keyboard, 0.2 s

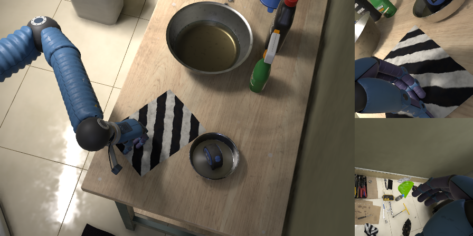R -549 1001 -226, 0 100 0, 47 0 -88, 116, tips 15 -27 139, 23 111 142, 6 111 142, -11 112 137. L -92 1210 443, -3 100 -2, -79 -4 -62, 26, tips 15 -21 144, 23 -62 142, 6 -62 142, -10 -63 137. Camera 2107, 4 91 41, 100 -4 0

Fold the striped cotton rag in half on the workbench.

L> d1 f3
